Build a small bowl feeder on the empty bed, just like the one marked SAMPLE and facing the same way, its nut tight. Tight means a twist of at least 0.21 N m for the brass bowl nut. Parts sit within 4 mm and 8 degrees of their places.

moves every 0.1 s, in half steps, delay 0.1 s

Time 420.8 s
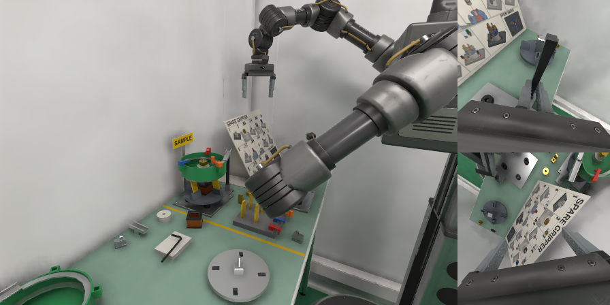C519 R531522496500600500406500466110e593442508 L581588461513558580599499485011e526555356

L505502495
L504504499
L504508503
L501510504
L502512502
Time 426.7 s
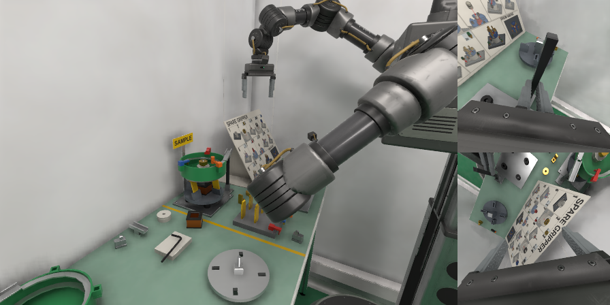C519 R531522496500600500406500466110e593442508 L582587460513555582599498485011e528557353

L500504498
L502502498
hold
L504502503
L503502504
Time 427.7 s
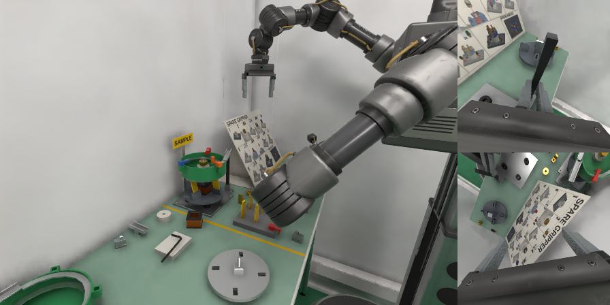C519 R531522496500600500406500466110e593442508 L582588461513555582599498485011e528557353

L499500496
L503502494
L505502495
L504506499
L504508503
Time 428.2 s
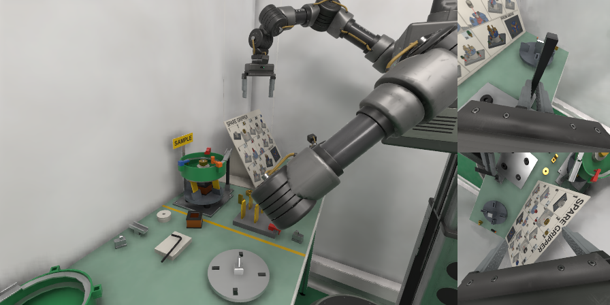C519 R531522496500600500406500466110e593442508 L582588460513554583599499485011e529558351

L502510502
L502512502
hold
L502512502
hold
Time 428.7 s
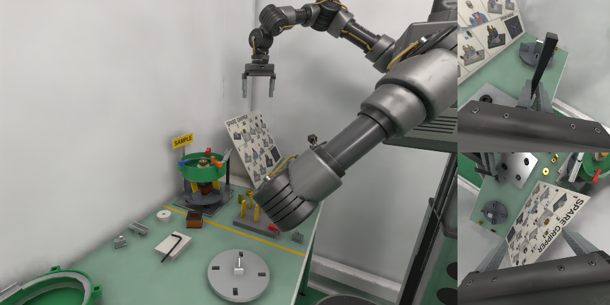C519 R532522496500600500406500466110e593442508 L582588460513554583599499485011e530559351

hold
L502502502
L502494502
L502488502
L502484502
L502488500
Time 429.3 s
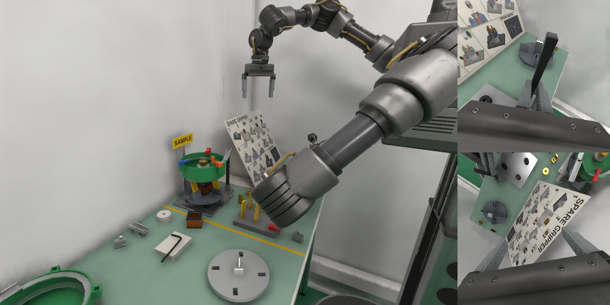C519 R531523496500600500406500466110e593442508 L582586461513555582599498485011e528557353

hold
hold
hold
L498506500500500498500
L496510497502500498500
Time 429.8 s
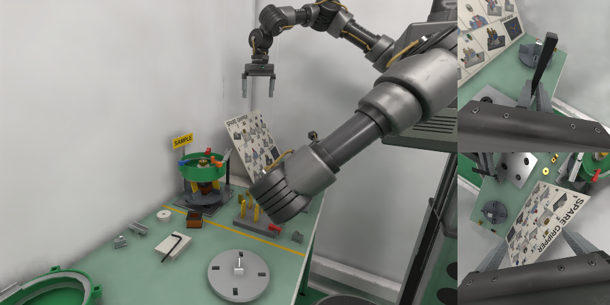C519 R531522496500600500406500466110e593442508 L582586461514555582599498485011e528557354

L497512496
L499508496
hold
L504500501
L504500503
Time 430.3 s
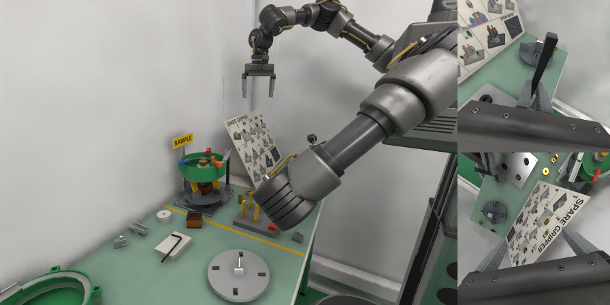C519 R531522496500600500406500466110e593442508 L582588460514554583599498485011e529558351

L504500503
L499500504
L497500504
L496500501
L494500499
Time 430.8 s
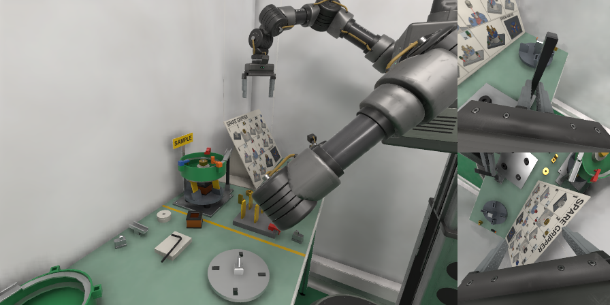C519 R531522496500600500406500466110e593442508 L581588461514554583599498485011e529558352

L497500496
L499500494e496496497
L503502494e498498498
L503502496
L504504501
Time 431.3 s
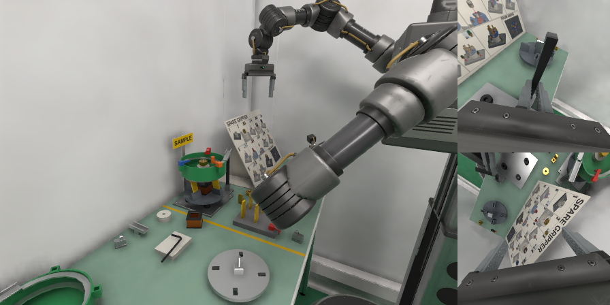C519 R531522496500600500406500466110e594442508 L581588460514554583599498485011e529558351

L504506503
L501510504
L500512502
hold
hold
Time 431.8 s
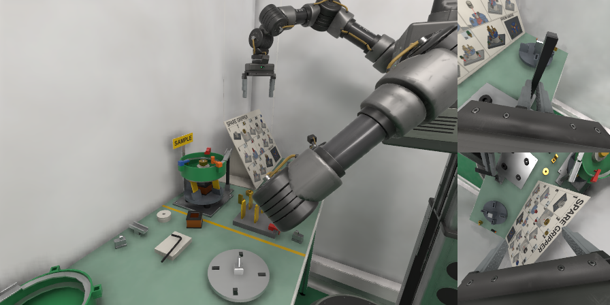C519 R532522496500600500406500466110e593442508 L582588460514553584599498485011e529558351

L500502502
L500492502
L500486502
L500484500
L500490500
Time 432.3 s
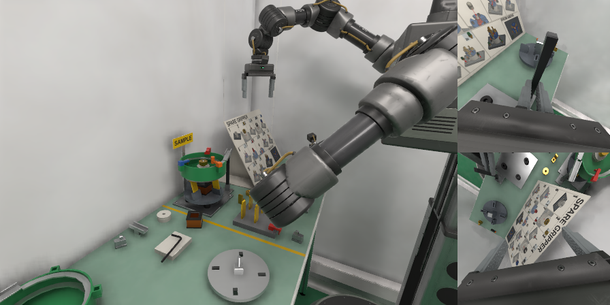C519 R531522496500600500406500466110e593442508 L581586460514554583599498485011e528557353

hold
L500498500
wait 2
R512522498502510500460
R527548493504522499460
R543580492506534497460
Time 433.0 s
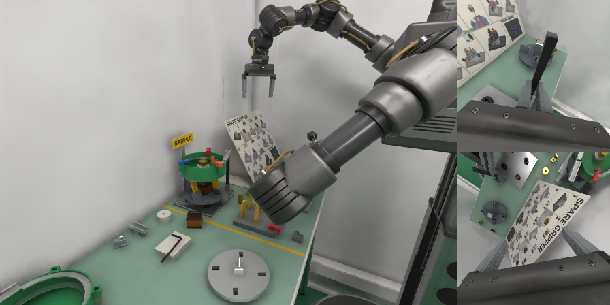C519 R534527495500600502404501472106e594444511 L581585460514554583599498485011e527556353

R553598493506542497460
R557608493508546497460
R558610491510548497465
R560610490510548499500
R564610490510548499500
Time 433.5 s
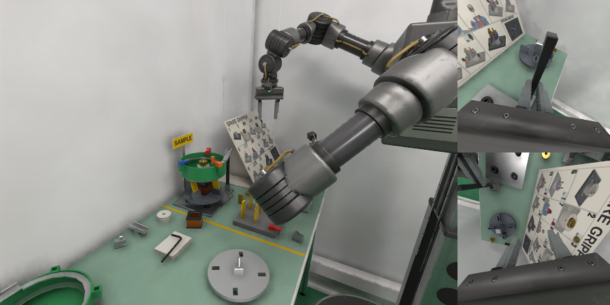C519 R546550494504600508400504507043e590458520 L581585461514554583599498485011e527556353

R562604490510546499500
R556596489510542499500e479562503
R541578491508534501500
R531558494506526501500
R521536497504518501500
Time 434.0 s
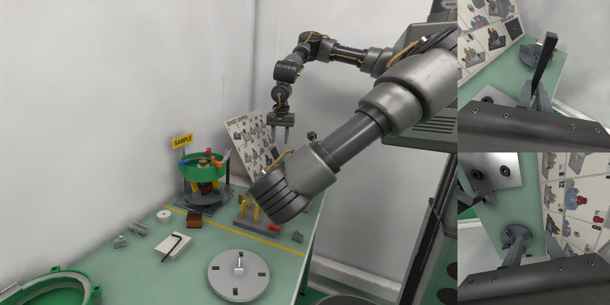C519 R559573492507599514409501541042e586473522 L581586460514554583599498485011e527556353

R514522500504510501500
hold
R502504500
hold
hold
hold
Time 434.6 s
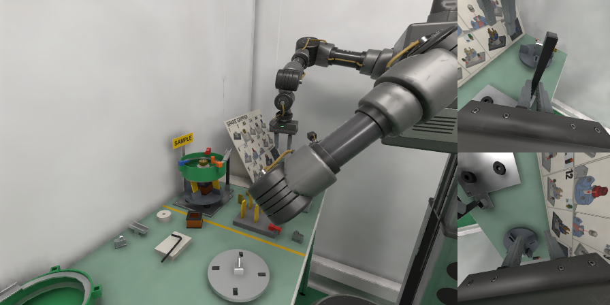C519 R561577492508598515412500547042e586476522 L581585460514554583599498485011e527556353

L504502503506500499500
L504504503514498500500
L502506500516498500500
L500506500514496500500
L498510500510498501500
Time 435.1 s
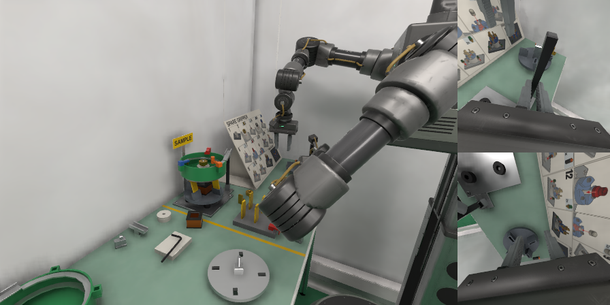C519 R561577492508598515412500547042e586475522 L582586461513547588599499486011e534562347

L500516500506498501500
L500518500
L500516500
hold
hold
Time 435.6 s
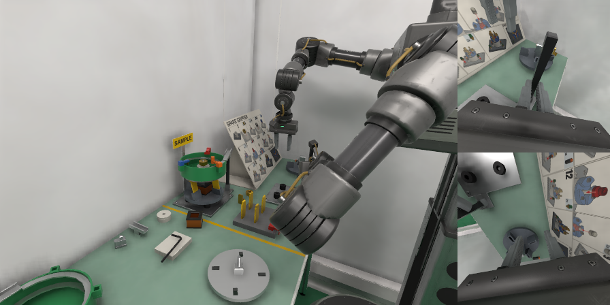C519 R561577492508599515412500547042e586475522 L582590461512544589599500487011e537565344

hold
L500514500
L500528500
L500530500
L500522500
hold
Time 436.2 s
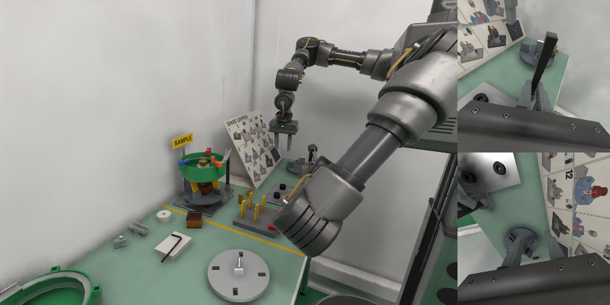C519 R561577492508598515412500547042e586475522 L582594461512544589599500487011e539567343

hold
hold
R520506513504496499500 L500510502496500499514
R543512526510488497500 L498506498498500500513
R569520539517480496500 L498490484
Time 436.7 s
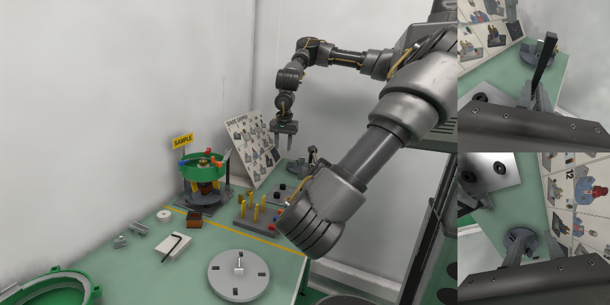C519 R564578493508598517411500545042e586476523 L582595461512544589599499487022e540567343

R585524546519476494500 L491470462498502502500
R591522546519476492500 L468458449487504510500e440438478
R583518543519478490500 L440452448477510519500e403398499
R562514534517482492500 L418450451469514524500e380362520
R545514526513486494500e488502484 L408454451464516526500e378334538
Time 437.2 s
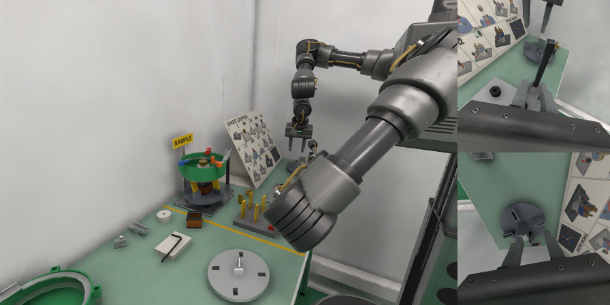C519 R584583505508593535403499526042e586479524 L572586450512556582598507481024e524550340

R530508516508492497500e488492482 L402454451462518527500
R523504511504494497500e490488481 L398454450460520527500
R516500504e494488485 L394450448456522526500
R508500503e499498494 L394448446454522526500
Re500500498 L392446443454524524500
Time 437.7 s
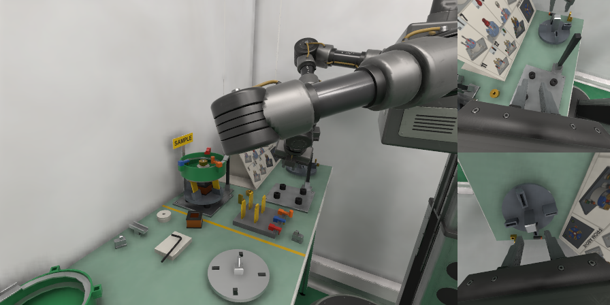C519 R589585507508592539402500521042e584477521 L548574437509581558590519460024e505507348

L393448441453526522500
L391446439453528520500
L394446435453528518500
L397446438455528516500e508408517
R500500500 L405448443458528513500e514398528
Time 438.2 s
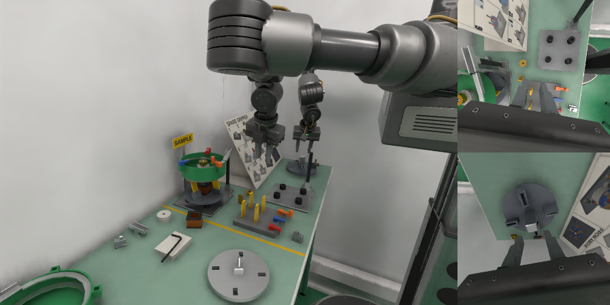C519 R589585507509592539402500521042e585477521 L522561422504597522575512435024e505481349

L417452455464524509500e520398535
L436462465471518506500e520416535
L457474476479512505500e514444528
R500500500502500500500 L472482484487508504500e510468519
L485490492494504503500
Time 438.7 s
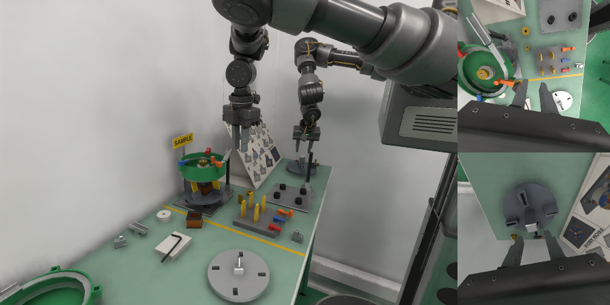C519 R589585507509592539402500521042e584477521 L508553414500600500564500424024e509463355

hold
hold
hold
hold
hold
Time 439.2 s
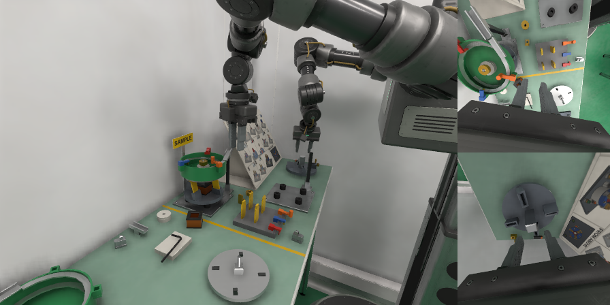C519 R589585507509591540402500521042e584477520 L507552413500600499564500423024e509463356

R502520498
R502542498
R502552500
R498544502
R500532502
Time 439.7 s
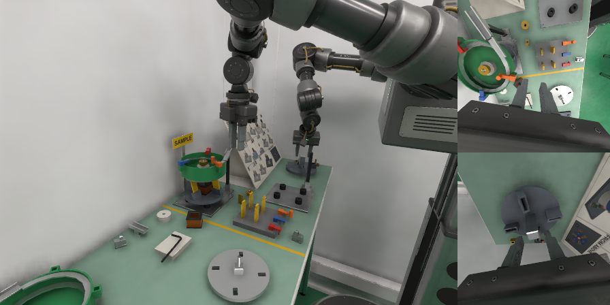C519 R589593507509591540402500521042e583485520 L507552413500600499564500423024e509463356

R502522500
hold
hold
hold
R500500500498500500460
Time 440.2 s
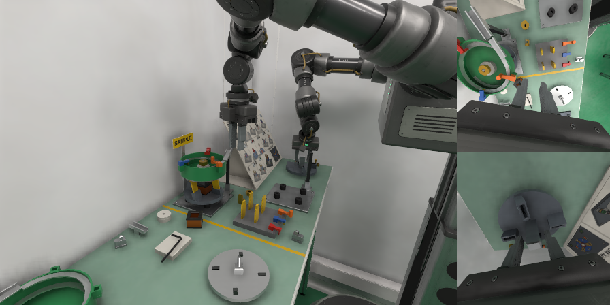C519 R589596508509591540402500521042e583488520 L507552413500600499564500423024e509463356

R500500500498500500460
R500500500500500500460
R500500498500500500467
hold
hold
R498496500
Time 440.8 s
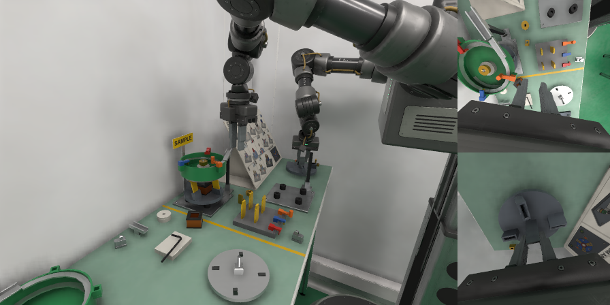C519 R590596508509592539402500521024e583488521 L507552413500600499564500423024e509463356

R496476499500502502500
R491452495498506502500
R466438479495524505500 L500498498
R441440460493544509500
R421452443490560513500
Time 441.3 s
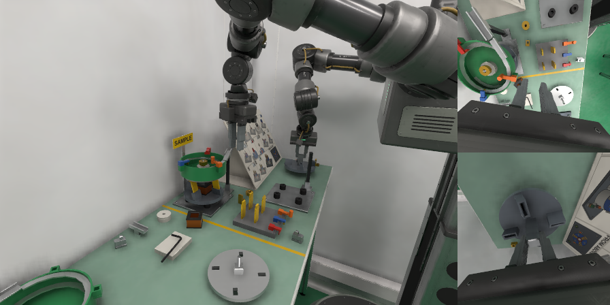C519 R582588503513594532409498541024e584481521 L507552414500600499564500423024e509463356

R416448436490566513500
R418456431490570511500
R427464426489570507500
R436476417492574503500
R444476408494576501500e475520460
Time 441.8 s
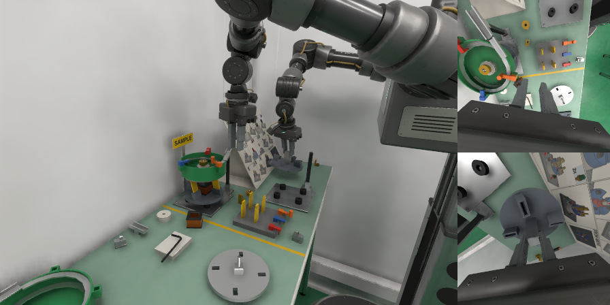C519 R564582485523597513450500587024e581480516 L507552413500600499564499423024e509463356

R457492399494578497500e475524460
R469498397495576495500e477526461
R485492397497574492500e479510457
R496486397497570490500e483512459
R504496394498566486500
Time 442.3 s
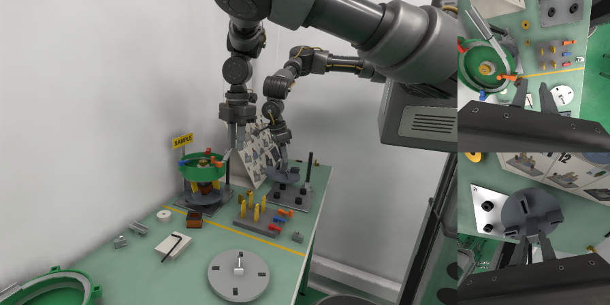C519 R559582460531595492513504599024e576486506 L507552413500600499564499423024e509463356

R507506400498560484500 L504498499500500500500
R507508418500548486500
R506508438499536490500
R507502461499522492500
R505500474499514496500
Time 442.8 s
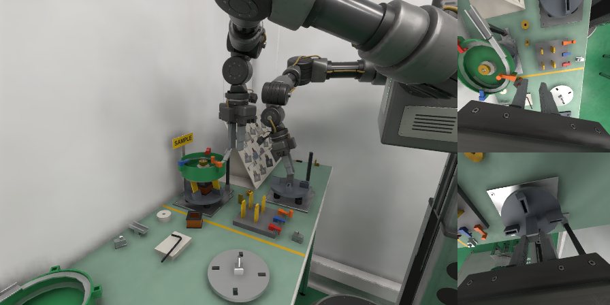C519 R560585444535592482545500589024e573496500 L507552413500600499564499423024e509463356

hold
hold
hold
hold
hold
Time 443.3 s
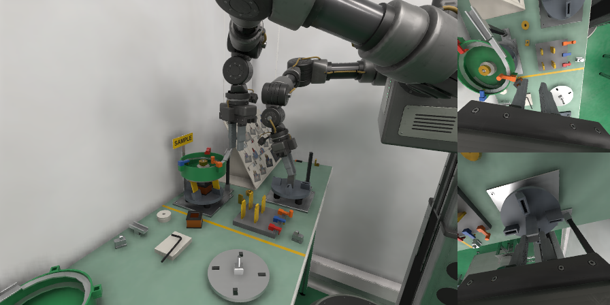C519 R560585444536592481548500588024e573497499 L507553413500600499564499423024e509463356

R506490489
R506482485500500502500
R506480485500500502500
R503482492
hold
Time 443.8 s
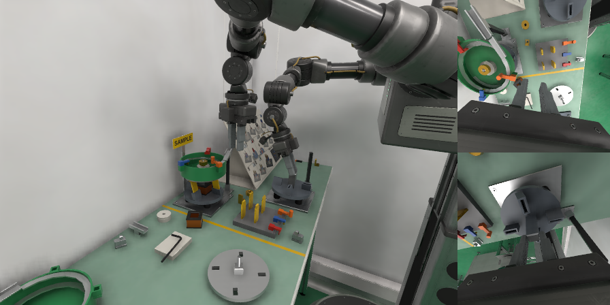C519 R561584441534592481548500588023e573496499 L507553413500600499564499423024e509463356

hold
hold
hold
R504512501
R502512500
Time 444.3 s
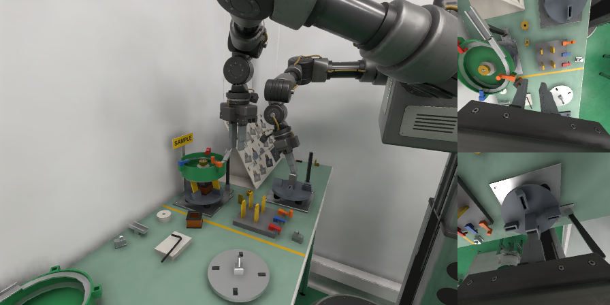C519 R561583441534592481548500588000e573495499 L507552413500600499564499423024e509463356

hold
hold
R502508500500500502538
hold
hold
hold
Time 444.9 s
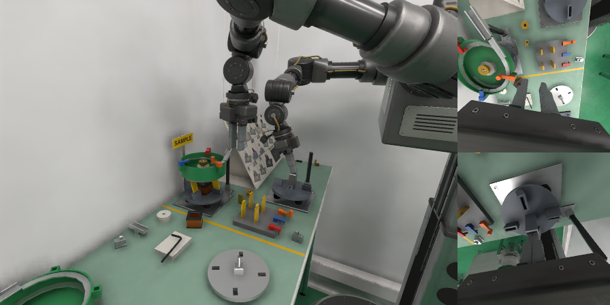C519 R561583440533592480548502588020e573496500 L507552413500600499564499423024e509463356

R503508504502500498500
hold
hold
hold
R500508498
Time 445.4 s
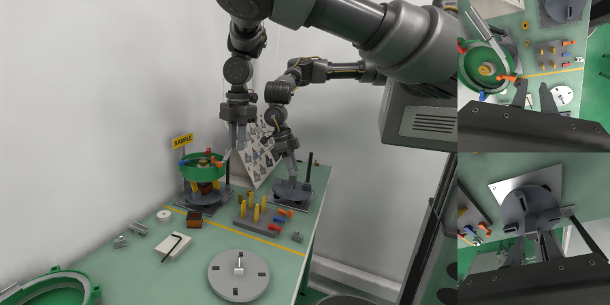C519 R562584441534592481548501588038e573496499 L507552413500600499564499423024e509463356

R501524496500500498500
R503538496
R502544498498500498500
R500540500
R500530500
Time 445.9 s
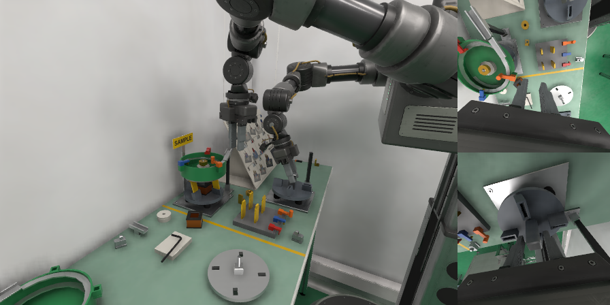C519 R562592440536591480548500588038e573502497 L507552413500600499564499423024e509463356

R500518500
hold
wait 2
R500500500500500500462
hold
hold
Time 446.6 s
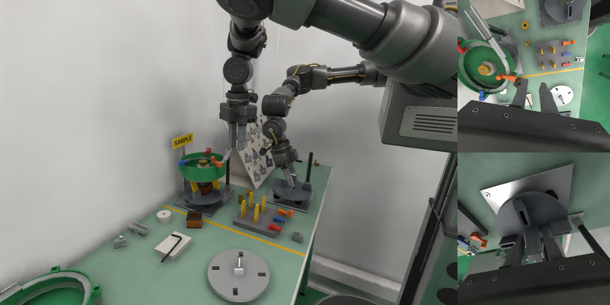C519 R562595440535591480548500588038e573504496 L507552413500600499564499423024e509463356

hold
hold
hold
R500498502
R501494506500498500500
R501492510
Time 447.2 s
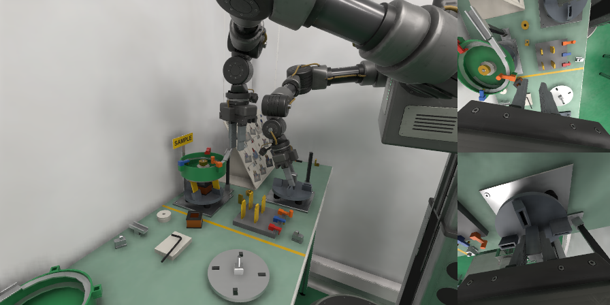C519 R562595441536591481547500588024e573504497 L507552413500600499564499423024e509463356

R500494514
R500494514
hold
hold
hold
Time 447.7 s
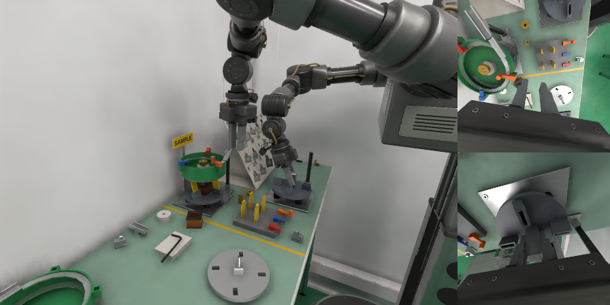C519 R562595442536591481547500588024e573504497 L507552413500600499564499423024e509463356

R499488508
R501484508502500502500
R501482508
R500484500
R500492498
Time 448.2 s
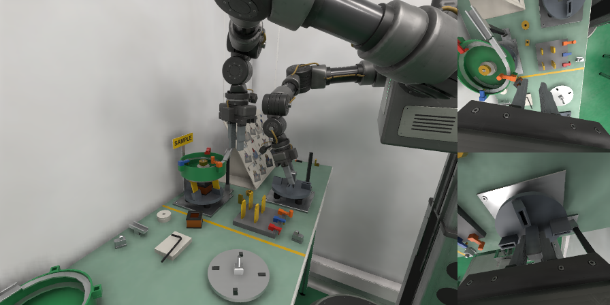C519 R562594443535592482547500588024e573503499 L507552413500600499564499423024e509463356

R498490498
R498496500
R498504500
R500508500
R502512500500502502500
